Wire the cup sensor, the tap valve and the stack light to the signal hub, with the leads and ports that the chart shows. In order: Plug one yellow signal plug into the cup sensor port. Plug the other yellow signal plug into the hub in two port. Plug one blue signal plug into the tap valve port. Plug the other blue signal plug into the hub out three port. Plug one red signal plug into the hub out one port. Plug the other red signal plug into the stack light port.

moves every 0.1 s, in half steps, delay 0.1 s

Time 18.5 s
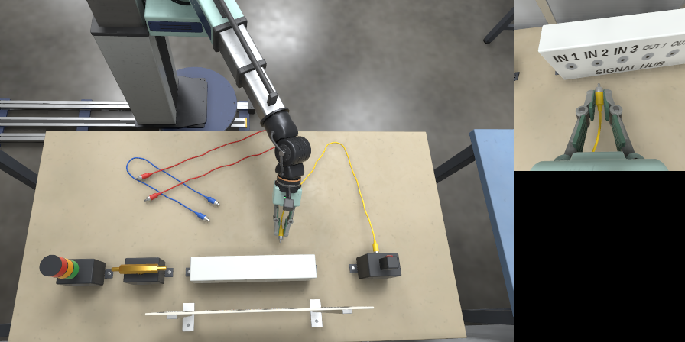C570 R530756297499566424400500501013e519716361

R497498487500492500500
hold
hold
hold
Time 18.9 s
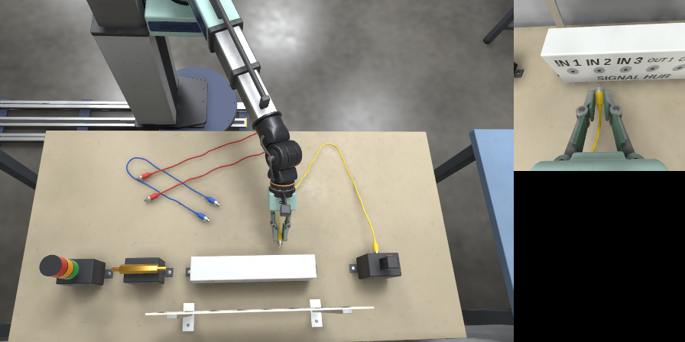C570 R530755294504566425400500495013e517716360

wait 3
R502498493
R501496486
R502492477502502499500
R501492473
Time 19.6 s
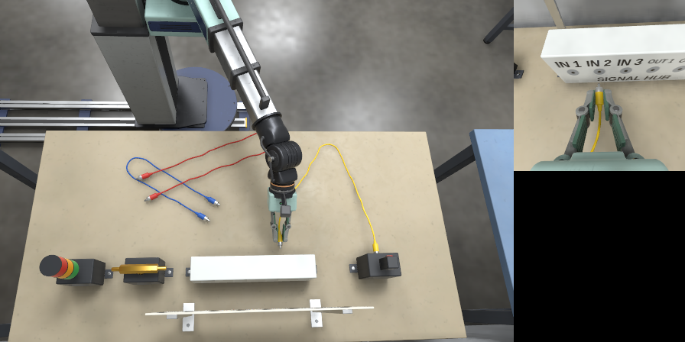C570 R530755293503566425400500495013e517716358

R501494470
R501496473
R501498473
R501498476
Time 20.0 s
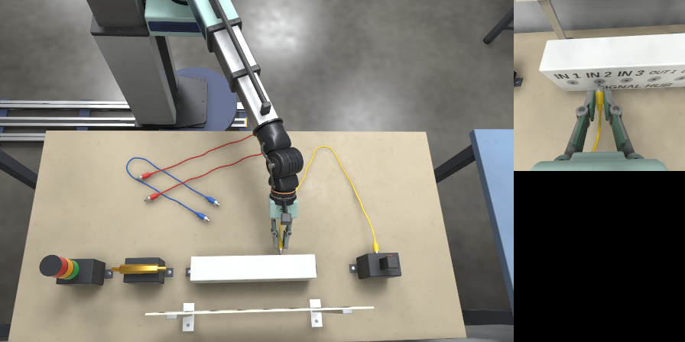C570 R530754288503566425400500496013e518715353

R502500477
R502500477
R502500480497500500500
hold
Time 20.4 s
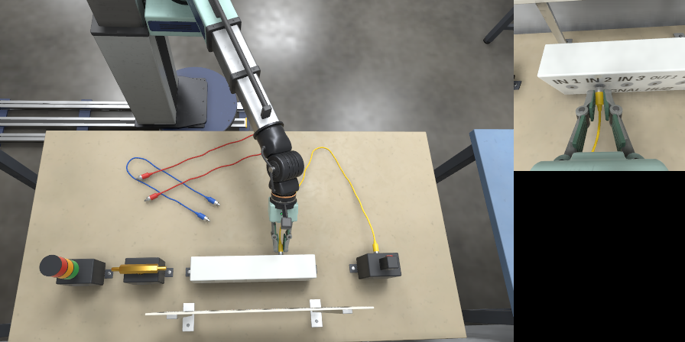C570 R530754286503567426400500496013e518714351

hold
R502500496
R501500504
hold
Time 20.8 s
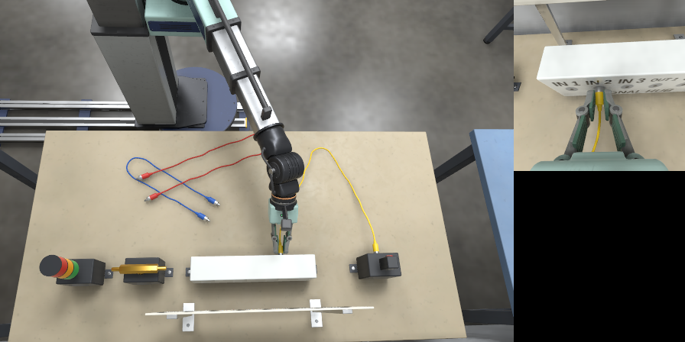C570 R530754286503567426400500497013e518714351

hold
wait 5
R500500503500500500518
hold
hold
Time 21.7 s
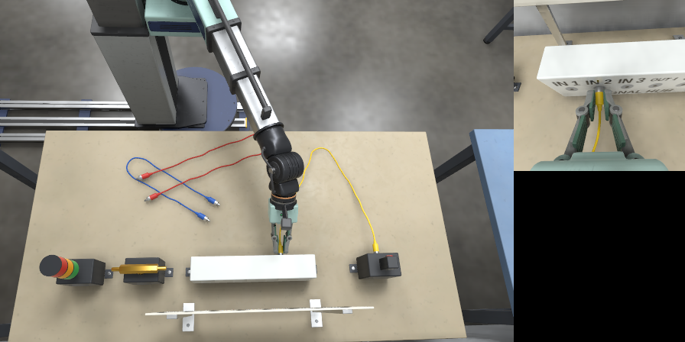C570 R530754286503566425400500497013e518715351

hold
R500500500
hold
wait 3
R500492506
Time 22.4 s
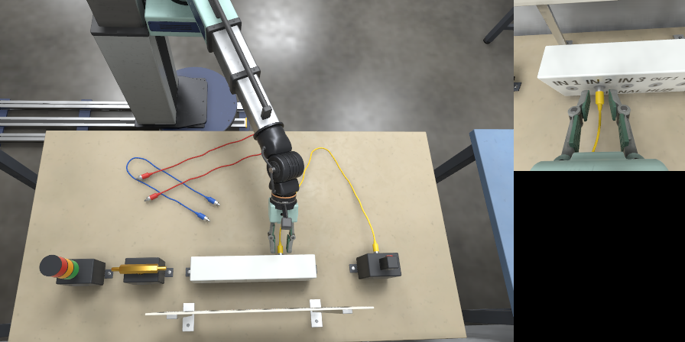C570 R530754286503566425400500497031e518715352

R496482511500498500500
R485472516500492500500
R466468518500484500500
R434476514500468500500
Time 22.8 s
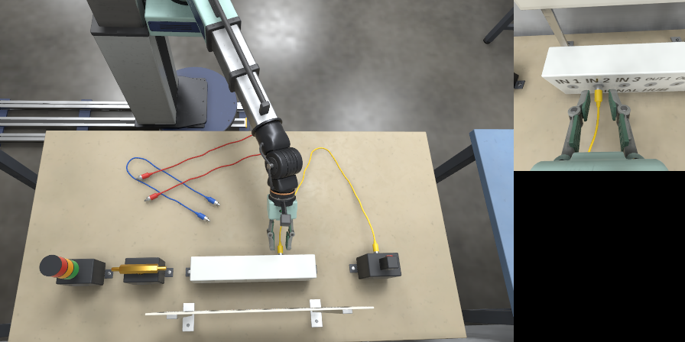C570 R528750289506566425400500492031e514711354

R406488509500452500500
R384496509500442500500
R378500514500438500500
R376500527497438500500
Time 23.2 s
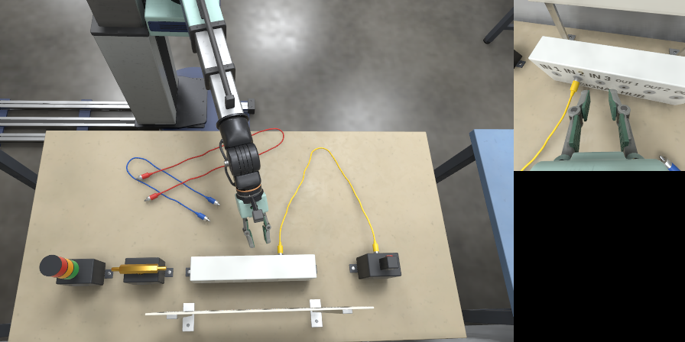C570 R509749291528567431407500462031e487710354

R376500537497436500500
R380502550497438500500
R383506557499438498500
R393512565499442498500
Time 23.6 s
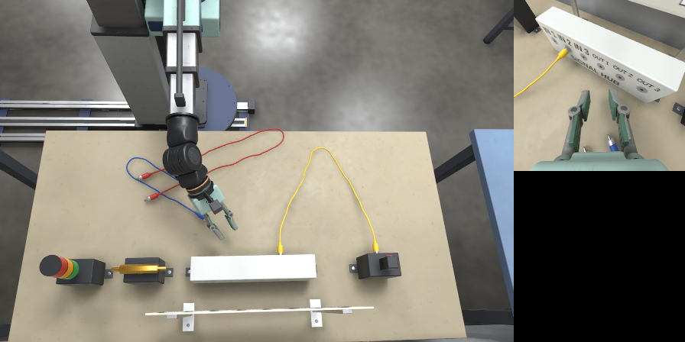C570 R488749299552566446428500431031e458711355

R399514567500448500500
R421514559500458500500
R444510542500470500500
R470508523501482502500
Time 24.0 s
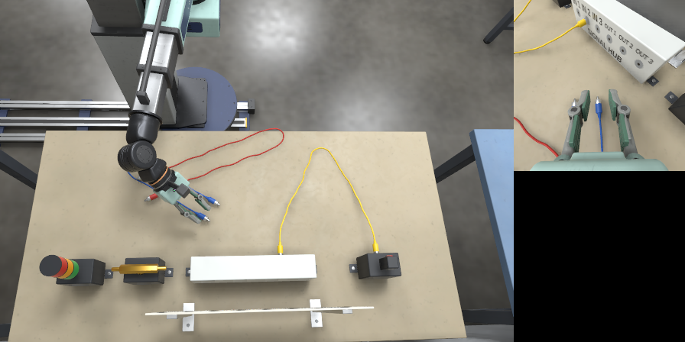C570 R473751309565565461449500414031e439713356

R488504510501492502500
R497502503
hold
hold
R500500500
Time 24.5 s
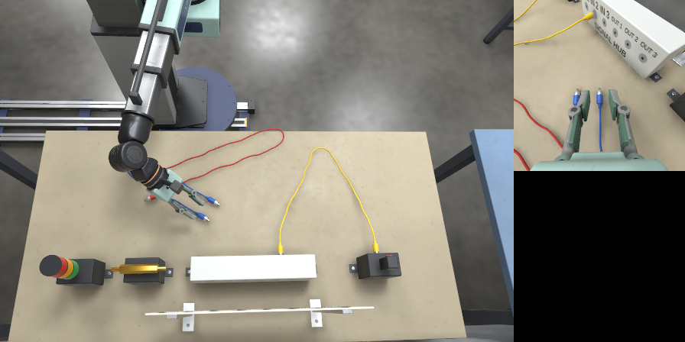C570 R471752310566566464452500412031e437713356

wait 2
R504508499
R506518498
R510534494
R513546494
R512552495
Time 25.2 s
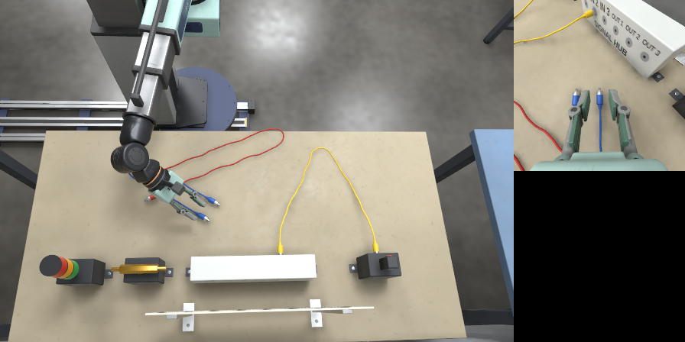C570 R472755310566566464452500412031e438717355

R509548495
R504536499
R502524499
hold
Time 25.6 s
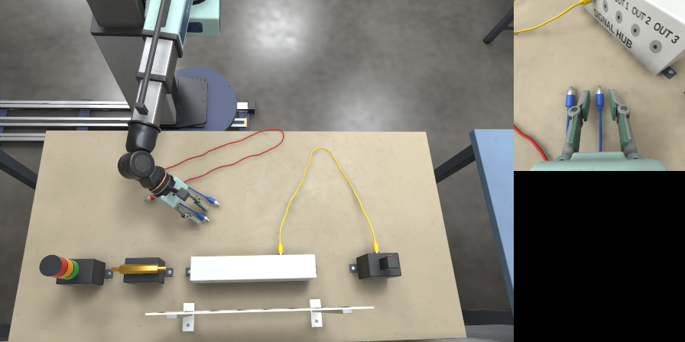C570 R474763309566565464452500412031e439723354

hold
hold
R500500500500500500469
hold
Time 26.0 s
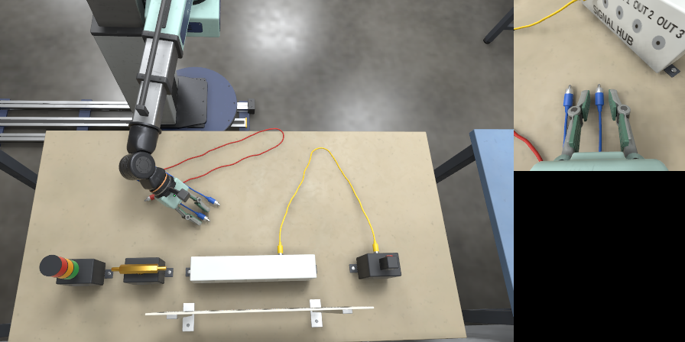C570 R474764309566565464452500412031e439724354

hold
hold
hold
hold
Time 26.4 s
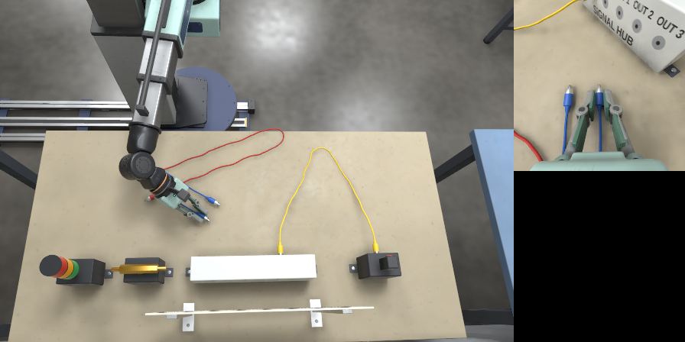C570 R474764309566565463452500412013e439724354

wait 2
R499496498500502500500
R496490498500504500500
R486482493500512500500
R474480488500522500500
R458478481500536500500
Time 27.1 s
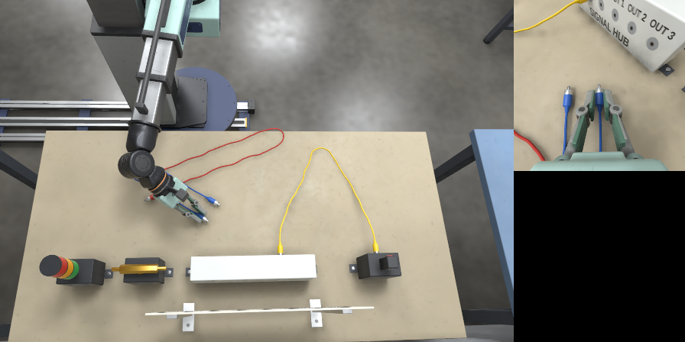C570 R472762308564566459446500416013e438722356

R445478476498550501500
R434480469498560501500
R426484466498568501500
R422486464500570500500
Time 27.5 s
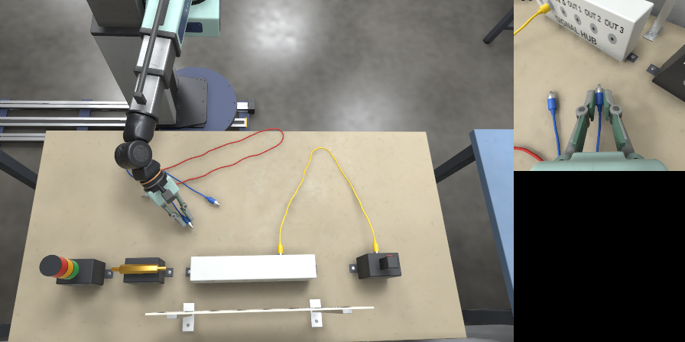C570 R461758303547566441422500438013e438719361

R421488462498572501500
R425488461498568501500
R432490460498564501500
R444490461498554501500
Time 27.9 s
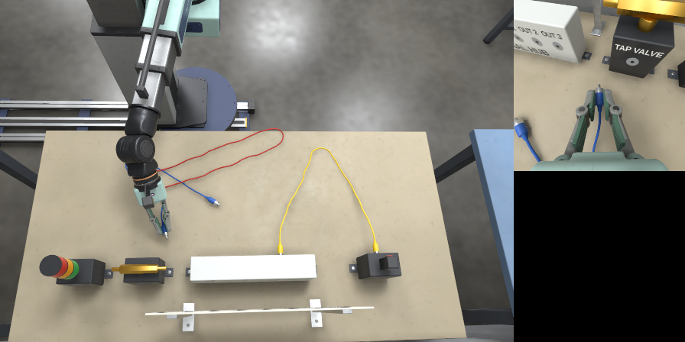C570 R448756296519566427403500475013e440717362

R456492467498542501500
R471494472500528500500
R483496480500516500500
hold
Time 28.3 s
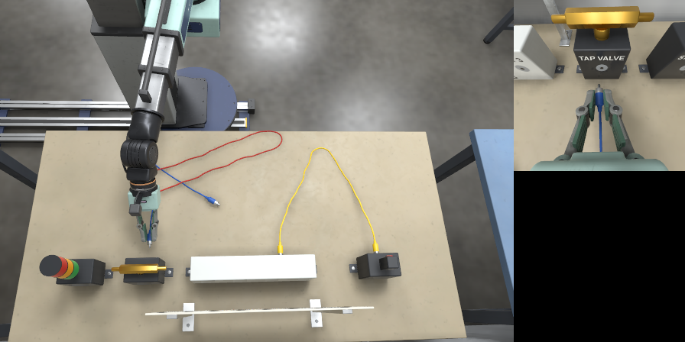C570 R441755291504566425400500495013e442716359

R499500496
hold
hold
hold
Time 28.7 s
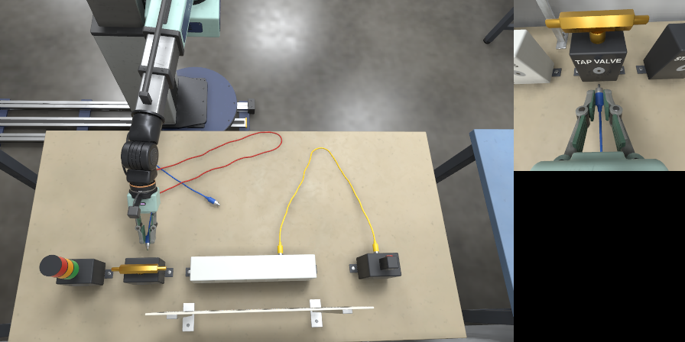C570 R441755291503566425400499496013e442716358

hold
hold
hold
R499498493
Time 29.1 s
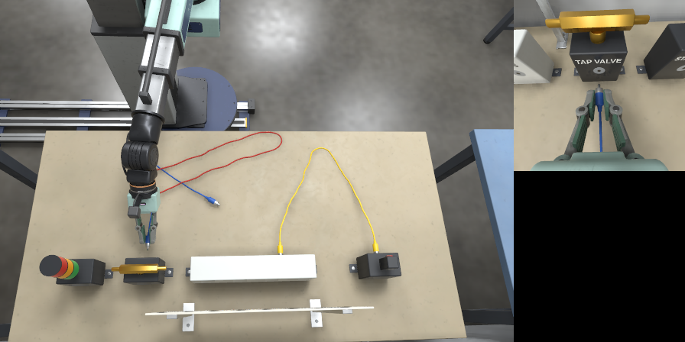C570 R441755291503566425400499496013e442716358

R500494484
R501492476
R501490470499500498500
R501494467
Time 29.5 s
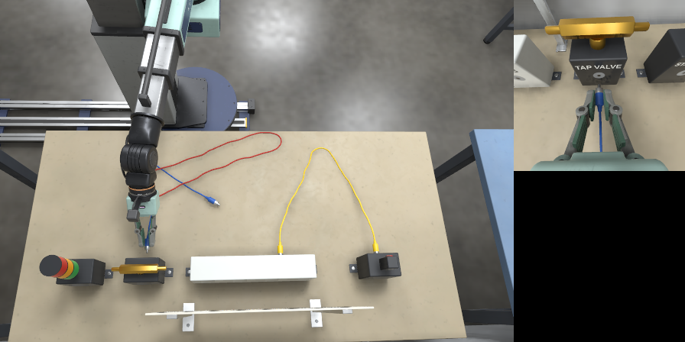C570 R441754287503566425400499496013e442715355

R501496470
R502498475
R502500477
R502500477
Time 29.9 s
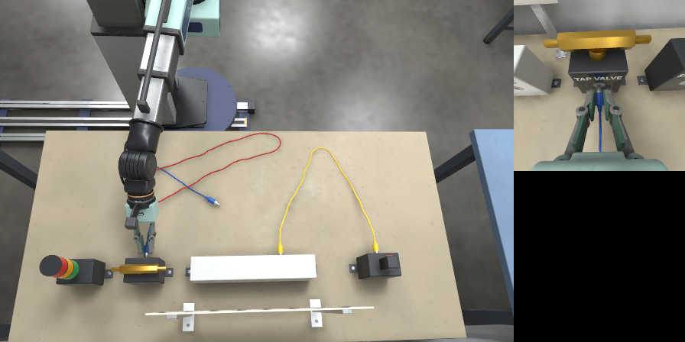C570 R441754283503566425400500496013e442715351

R502500477
hold
hold
hold
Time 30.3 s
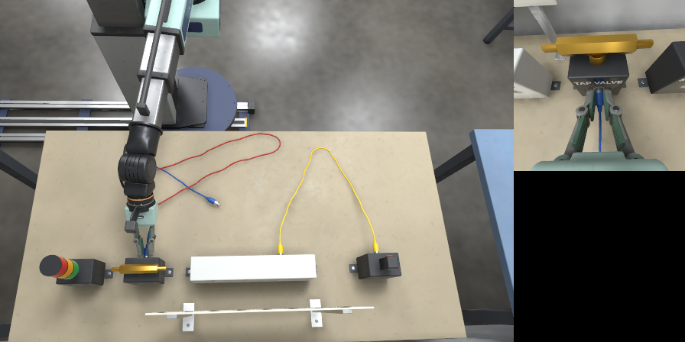C570 R441754282503566425400500496013e442714349

R501500486497500500500
R500500487
R500500494
R501500502
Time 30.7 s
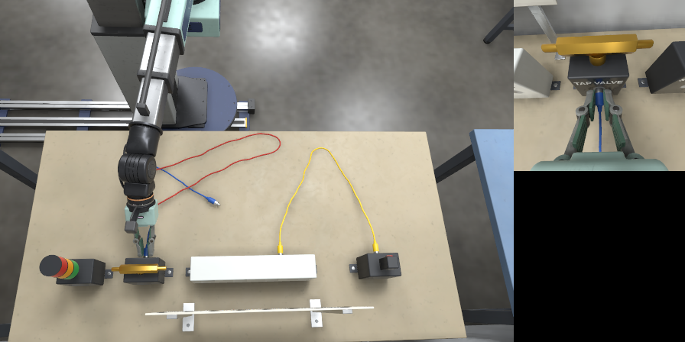C570 R441754282503566425400500496013e442714349

R501500504
hold
hold
hold
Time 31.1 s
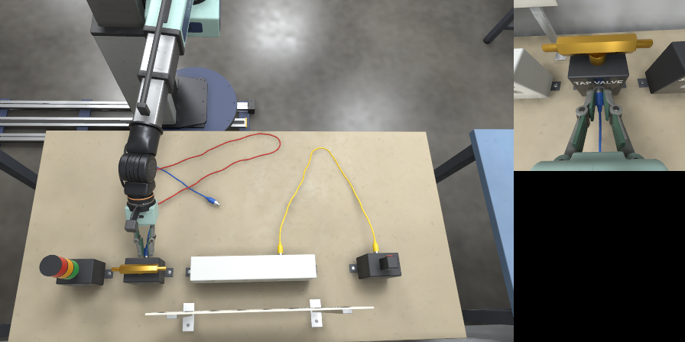C570 R441754282503565424400500496013e442715350

hold
hold
hold
R500500503500500500518
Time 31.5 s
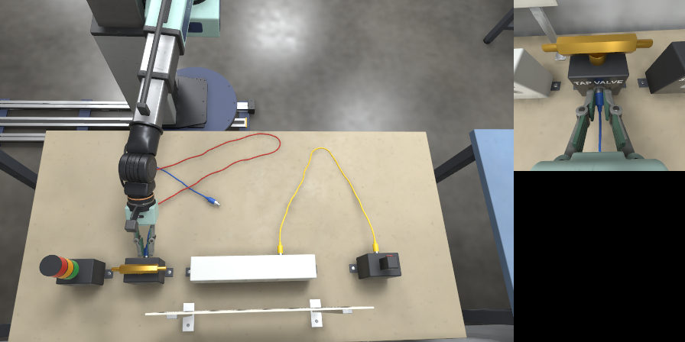C570 R441754282503565424400500496013e442715350

hold
hold
R500500500
hold
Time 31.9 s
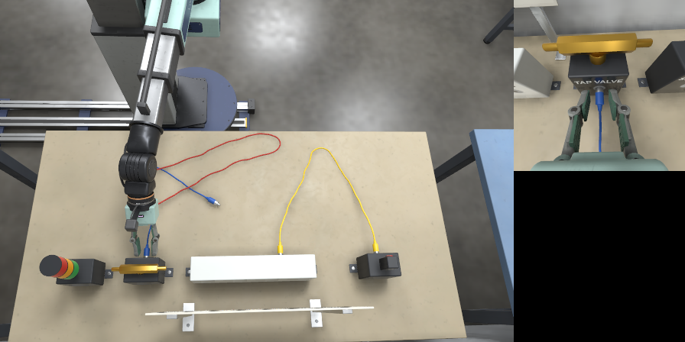C570 R441754282503565424400500496031e442715350

hold
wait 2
R500492506
R501484510
R508474512500492500500
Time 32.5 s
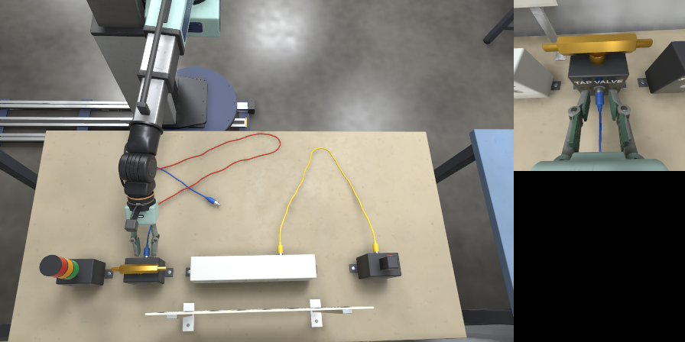C570 R441753283503565424400500496031e442714351

R519470513500484500500
R540474519500468500500
R559482529502454499500
R573492548502440499500
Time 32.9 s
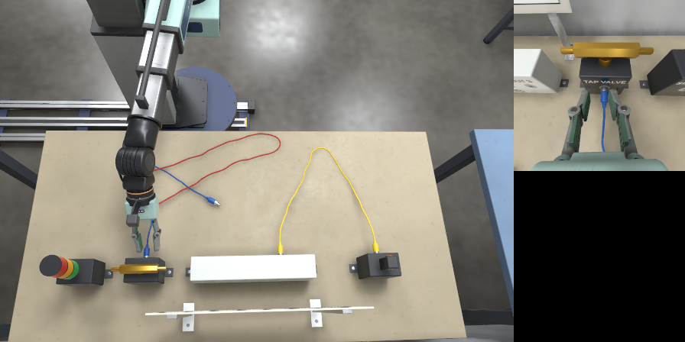C570 R446748286512565425401500484031e441710353

R581498565500432500500
R586502579500428500500
R587502584499428498500
R585504588500430497500
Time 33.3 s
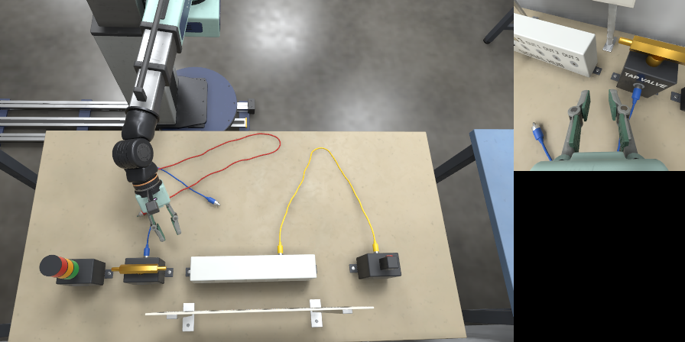C570 R460748297540566436416500447031e440710358

R580506592502432499500
R569512594500440500500
R556516591500450500500
R539518577502466499500
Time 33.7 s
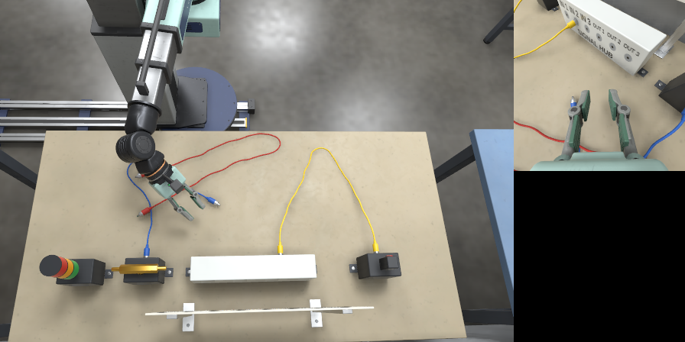C570 R474749313561566456442500419031e441711363

R524514556502478499500
R512508532
hold
R501502504
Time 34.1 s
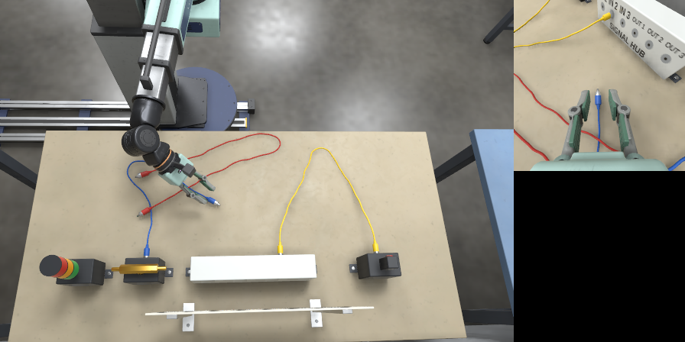C570 R478751322567565464453500412031e442713367

hold
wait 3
R502508499
R506520498
R509536495
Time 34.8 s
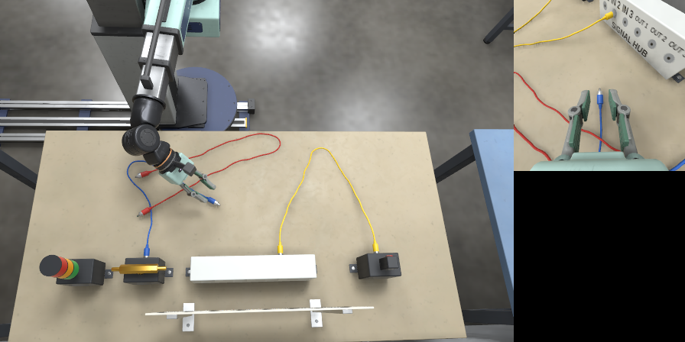C570 R478752322567565465453501412031e443714367

R512548492498498501500
R510552494
R509548495
R504536499
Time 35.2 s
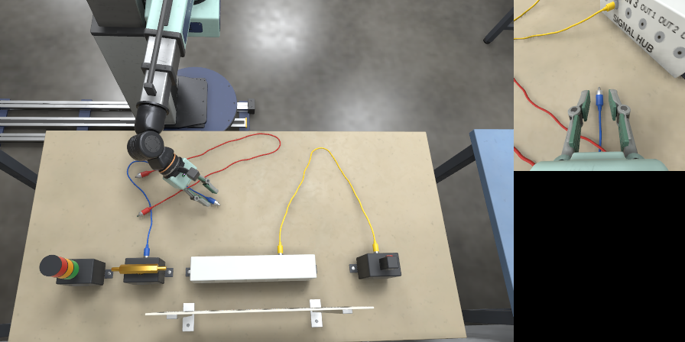C570 R480760321567565465454500411031e444721365

R502522499
R500512500
hold
hold
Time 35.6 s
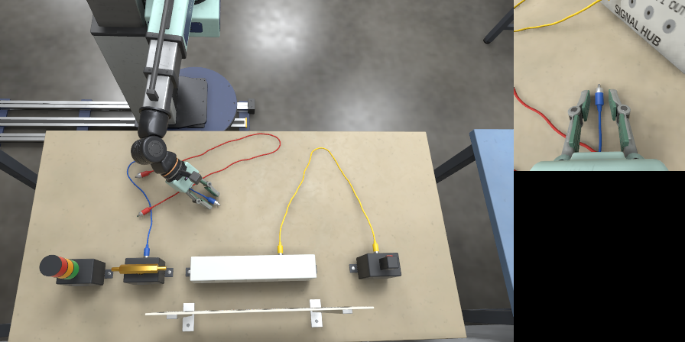C570 R480764321567565465454500411031e444724365

R500500500501500502468
hold
hold
hold
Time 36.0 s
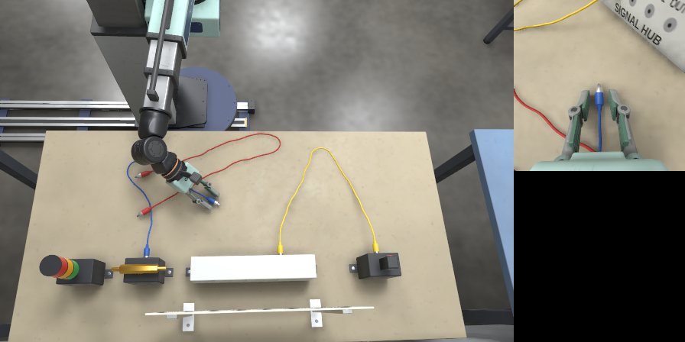C570 R480764321567566465454500411018e444723365

hold
hold
hold
hold
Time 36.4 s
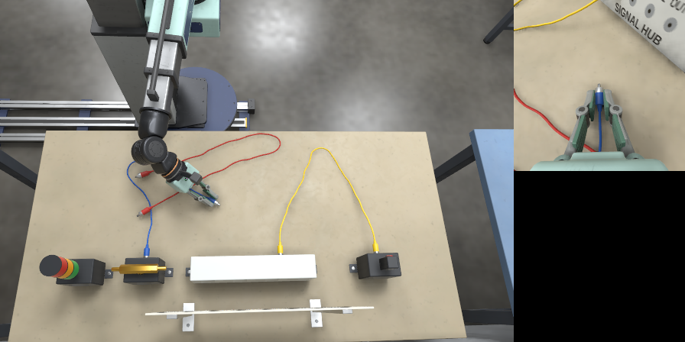C570 R480764321567566465454500411013e444723365

R500494497500502500500
R499488493500504500500
R500482479500514500500
R499480462499524498500
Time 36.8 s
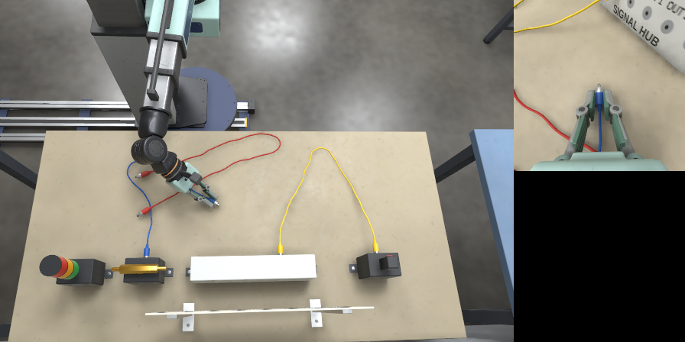C570 R480763319565566463451500413013e445722365

R500478442499538498500
R500478426500550500500
R501480421500562500500
R501484421500568500500
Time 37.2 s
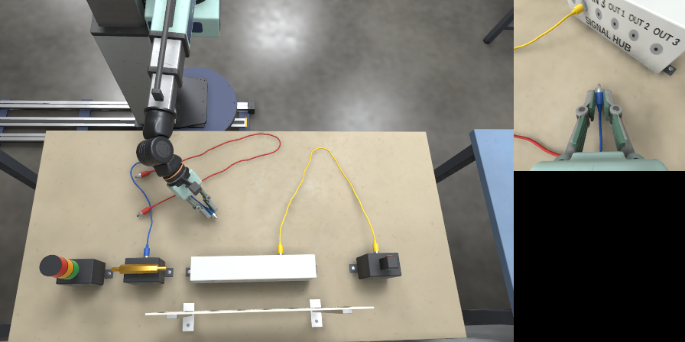C570 R480759308553566447429500429013e451719362

R498488433500570500500
R499488446500572500500
R499488459497570500500
R500488469497566500500
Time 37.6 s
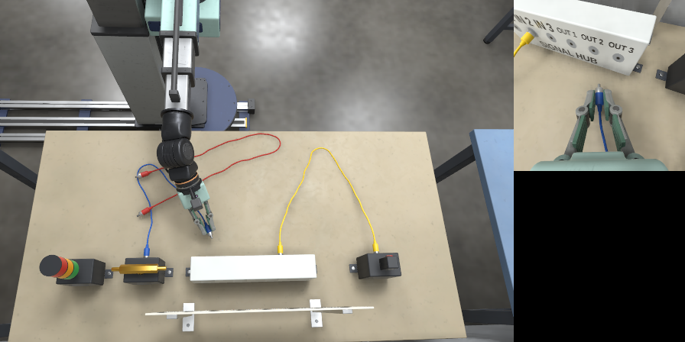C570 R480757297527567430406501465013e463717362

R501490476497554500500
R499492480498542501500
R500494484500528500500
R500496487500518500500
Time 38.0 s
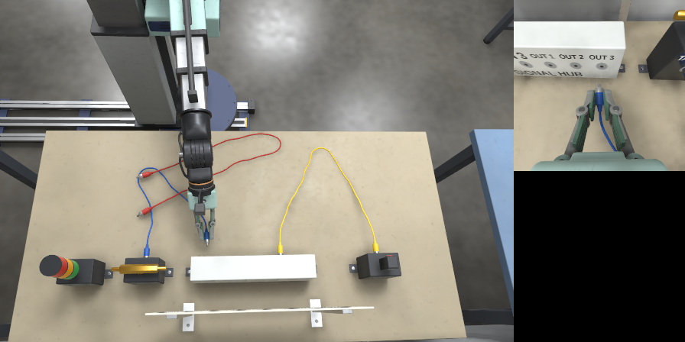C570 R480756293506566425400500492013e473716361

hold
R499500496
hold
hold
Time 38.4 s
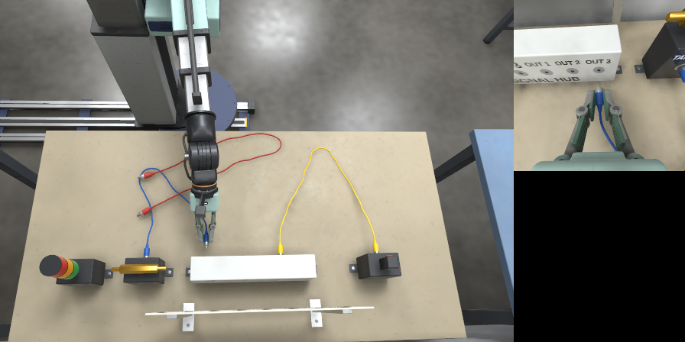C570 R480755292503566425400500496013e474716360

hold
hold
hold
hold
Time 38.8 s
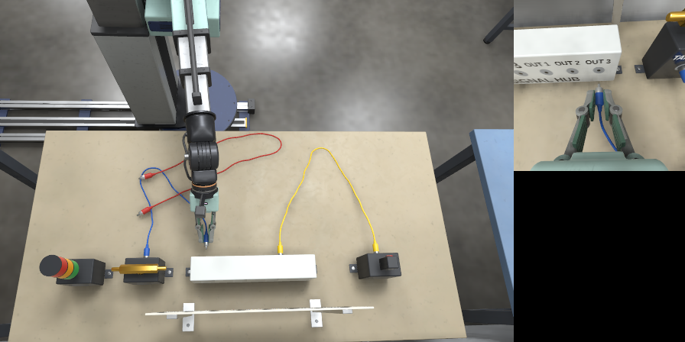C570 R480755292503566425400500496013e474716359

R500498494
R500494487
R501492476
R501490470
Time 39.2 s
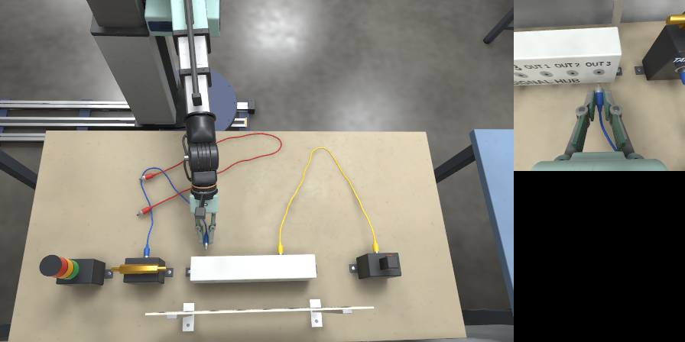C570 R480755290503566425400500496013e474715358

R503494469
R502496472
R499498474
R499500477
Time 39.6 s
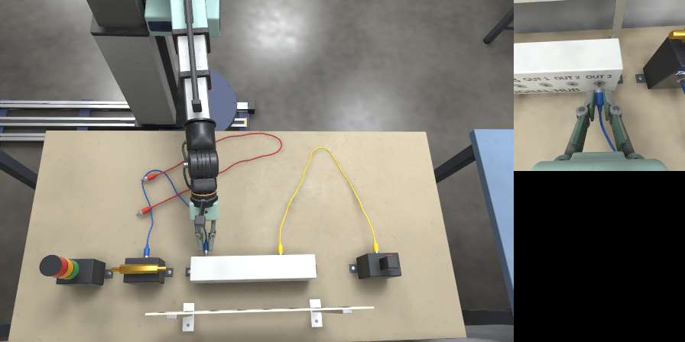C570 R480754286503566425400500496013e475715353

R502500477
R500500479
R502500480
hold
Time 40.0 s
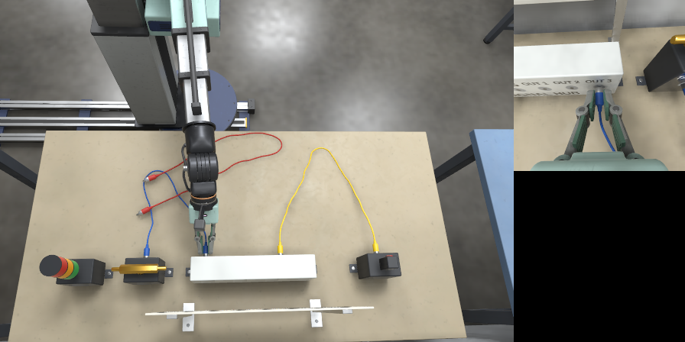C570 R480754284503567426400500496013e475714350

hold
hold
R500500497
R500500503
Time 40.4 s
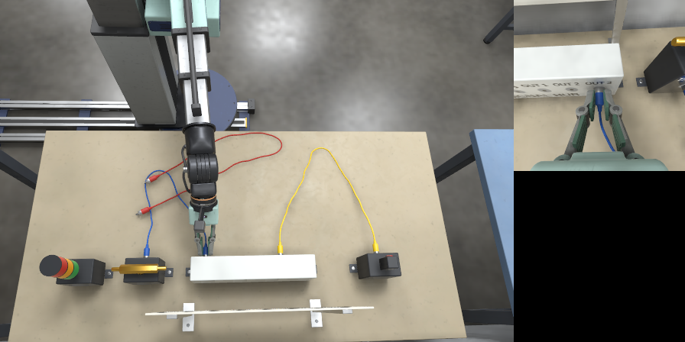C570 R480754284503567426400500496013e475714350

R500500506
hold
hold
hold
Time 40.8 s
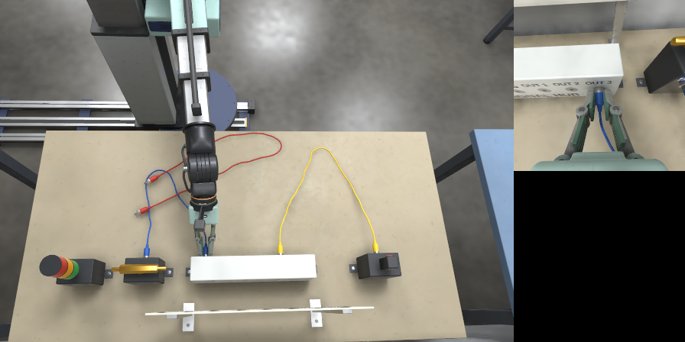C570 R480754284503566425400500496013e475715351

hold
hold
hold
R500500503500500500518
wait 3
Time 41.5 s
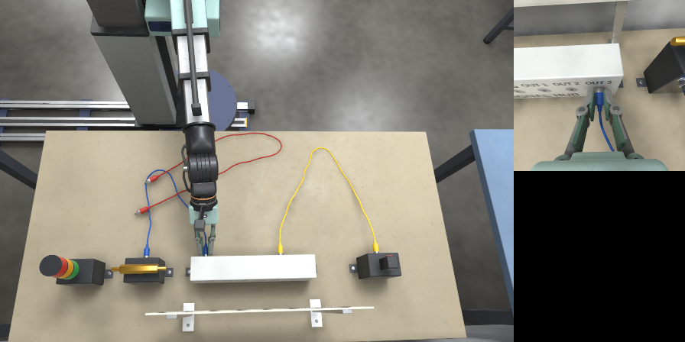C570 R480754284503566425400500496027e475715351

R500500500
hold
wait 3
R500492506
R498482513500502500500
